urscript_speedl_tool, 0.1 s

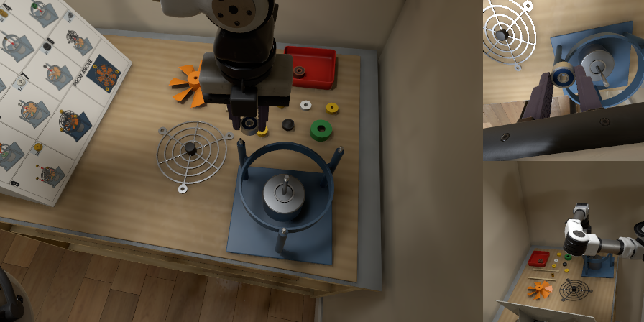R -13 390 261, -1 100 1, 100 1 -9, 29. Base. Camera 605, -6 90 44, 100 6 0

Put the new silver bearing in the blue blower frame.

speedl(in_tool([-0.146, 0.150, 0.036, 0.01, -0.02, 0.06]), a=5)
rq_move(253)
set_base([0.000, 0.000, 0.00])
